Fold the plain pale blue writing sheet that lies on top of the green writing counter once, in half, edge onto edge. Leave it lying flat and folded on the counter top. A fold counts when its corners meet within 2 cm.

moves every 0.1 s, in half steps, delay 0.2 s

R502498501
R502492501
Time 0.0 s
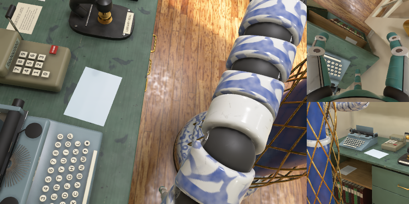C564 R525677250500600500488500401142t500418647i571541647m429541647e554590307

R502478501e500480500
R502460501e500462500
R502446501e498446499
R502440501e498440499
R503444499e498444499
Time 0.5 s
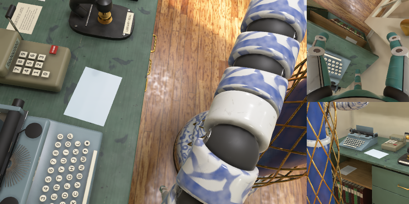C564 R525672250500600500488500401142t500418647i571541647m429541647e554585307

R502458501e498458499
hold
R502488501
hold
hold
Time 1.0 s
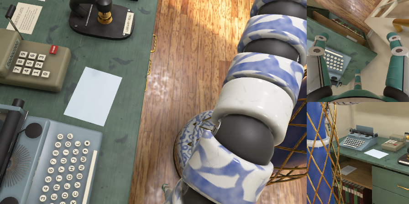C564 R525665250500600500488500401142t500418647i571541647m429541647e554577307

hold
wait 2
R498500503500502500500
R490504510499504497500
R478510518498510496500
R465516529497514494500
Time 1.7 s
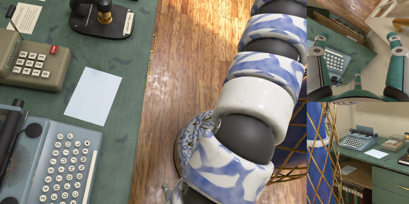C564 R524664250501600500487500401142t500418647i571541647m429541647e554577307

R452522539497518494500e471532527
R441530554496522491500e463542536
R431538569496526491500e462550547
R423542583494530490500e458560557
R415548601496532491500e460564567
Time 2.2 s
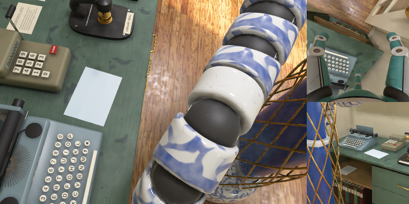C564 R515669258506600498475499403142t500418647i571541647m429541647e548584313

R412552618496532491500e460568578
R410554633497534494500e464576583
R415558649499534495500e470578593
R418556663499534497500e473578600
R422552672500532500500e480574604
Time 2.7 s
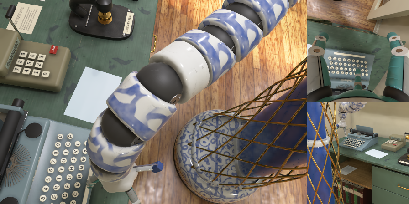C564 R498680281511599493454499411142t500418647i571541647m429541647e540597328

R433550678503530502500
R436538689504528505500
R421516720506530513500
R405490747506532517500
R398470767508530523500
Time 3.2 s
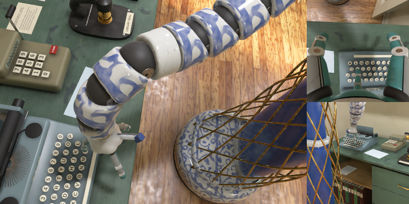C564 R493694301515599493443503418142t500418647i571541647m429541647e537609339

R405456768510526527500
R418450753511522525500
R441454717512516523500
R468468661512510516500e541546544
R490486598e540552491
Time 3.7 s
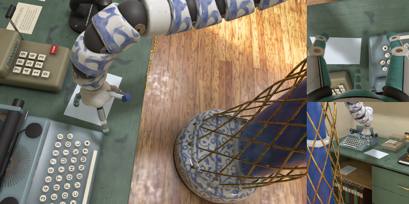C564 R480694338506600495430500428142t500418647i571541647m429541647e535615366

R496488564506504506500e535550467
R488472549
R483460541
R484460532
hold
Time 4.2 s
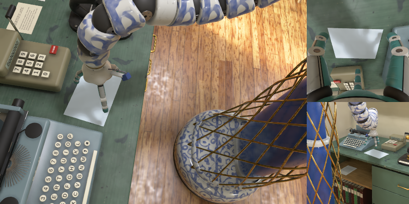C564 R479695354501600500430501429142t500418647i571541647m429541647e541622375

hold
hold
R501498498
Ri499500499m501500499
Ri494497502m506497502
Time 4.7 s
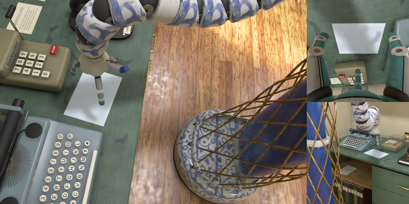C564 R477691357500600500428500430142t500418647i571541647m429541647e541621374

Ri494496502m506496502
Ri493496502m507496502
Ri495497501m505497501
Ri495497500m505497500
Ri496497500m504497500
Ri495497500m505497500
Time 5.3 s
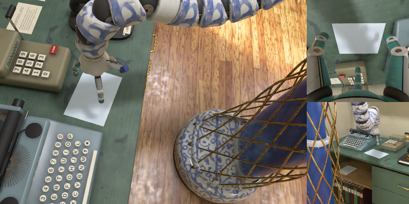C564 R477691357500600500428500430134t500418647i562536649m438536649e541621374

Ri495497500m505497500
Ri495497500m505497500
Ri495497499m505497499
Ri495498499m505498499
Ri495498499m505498499
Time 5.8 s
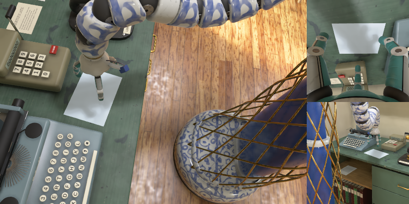C564 R477691357500600500428500430121t500418647i554531648m446531648e541621374

Ri495497499m505497499
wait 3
R502498497
R503496495
hold
hold
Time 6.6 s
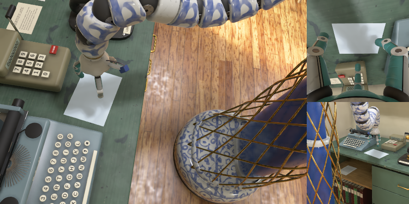C564 R477691357500600500428500430111t500418647i547527647m453527647e541621374

hold
hold
R501500498503508499500
R498502499504518498500
R497504498504530498500
R497508498502540497500
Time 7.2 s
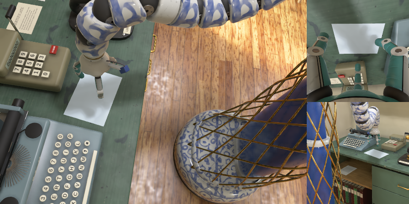C564 R477691357500600500427500432111t500418647i547527647m453527647e541621373

R498514499502546497500
R497518501502548497500
R496520500501548498500
R497522498501548498500
R499526497501550498500
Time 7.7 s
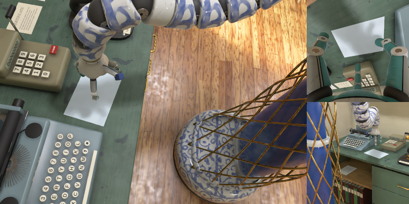C564 R477694357503600502411503455111t500418647i547527647m453527647e538620371

R500530500501550498500
R500534500500550500500
R498534499500548500500
R498538499500548500500
R503542499500548500500
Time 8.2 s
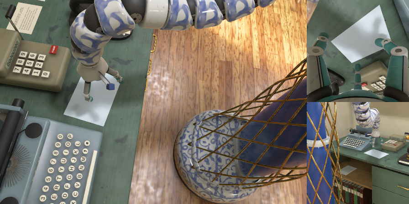C564 R476700357505600501401505487111t500418647i547527647m453527647e537621371

R503548499500546500500
R503548499501542503500
R502542501501534503500
R504534500500526500500
R501520498
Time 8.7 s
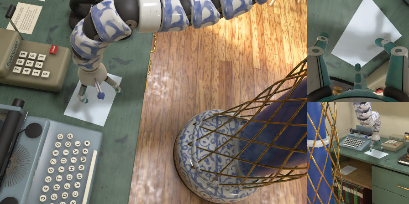C564 R476709357505600500402505518111t500418647i547527647m453527647e535622372

hold
hold
hold
hold
hold
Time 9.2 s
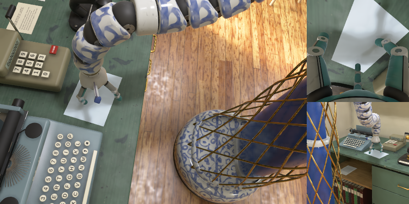C564 R476713357505600499404505527111t500418647i547527647m453527647e534623372

hold
R502498501
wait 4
R500502500
R497506501501500503500
R495510501
R496512500
R496512500
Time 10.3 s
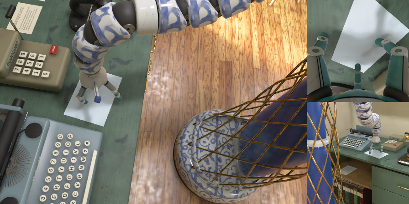C564 R475713357504600499404504527111t500418647i547527647m453527647e534623372

R498512499
R497512498
R498512499
R498512499
R503512499
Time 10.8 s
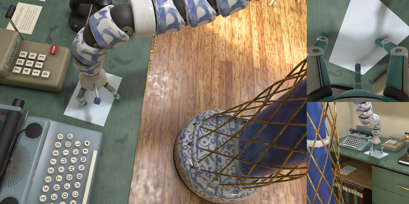C564 R475716357504600499404504527111t500418647i547527647m453527647e533623373

R503512499
R503512499
R501498498
R503498499i499501500m501500500
Rm502501499
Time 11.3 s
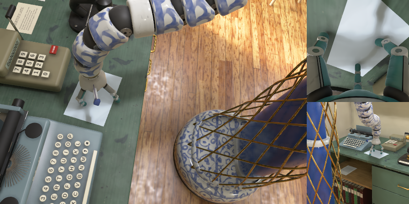C564 R474718357503600499404503527111t500418647i547527647m452527647e532622373

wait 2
Rm499500500
Ri500499500
R513500498
R525502496500498500500
R542506494500496500500
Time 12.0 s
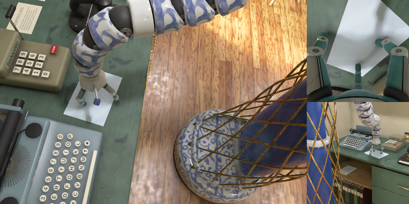C564 R474718357504600499404504527110t500418647i547527647m454527646e533623373

R555506492500494500500
R562506492500492500500i500499500
R568504490501492498500
R568504490501492498500i499497500m499498501
R570504490501492498500i499498500
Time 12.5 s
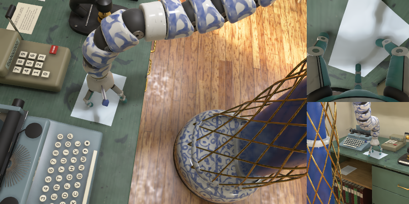C564 R483718357503600499403503524111t500418647i547528646m453529646e544630372

R569504491501492498500i499497501
R570504490499492497500i500499500m500495501
R572504491499492497500m501495501
R572506491499492497500m502494501
R570504490499492497500i499500500m503493500
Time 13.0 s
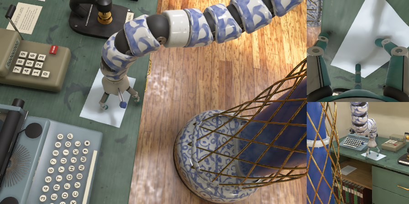C564 R494718356503600499402503519112t500418647i547527647m452529647e556635371

R571504488499494497500i500501500m504493500
R569504489499494497500m504493499
R562504492499494497500m503497500
R553504491499494497500m501502500
R542504494i499498501m499508500
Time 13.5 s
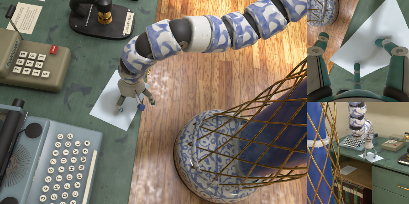C564 R508718354503600500401503514108t500418647i547528646m455522646e571640370

R526504494i498496501m496511500
Rm494510500
Ri498494501m495503500
R505504496m498497500
Ri500495501m499494500
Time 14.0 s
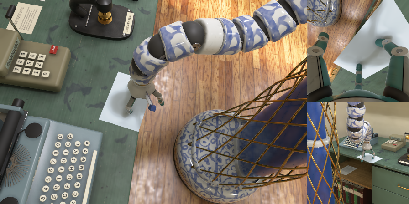C564 R515718353503600500401503512112t500418647i546527647m454533646e576641370

Ri501497501
Ri502498500
Ri503500500m501499500
Ri504502499
R502498497500500500500i504503500m501499501
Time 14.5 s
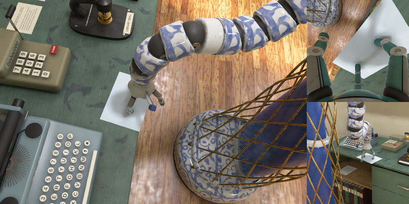C564 R515718353503600499401503512110t500418647i546526647m453528646e576641370

R498488496498504499500i504504500
R486486497498512499500i502502500m501498501
R474488497498520499500i498500500m501499500
R467494497500524500500i497499500m500501500
R467498497500524500500i498499500
R473502499499518502500i499499500m499501500
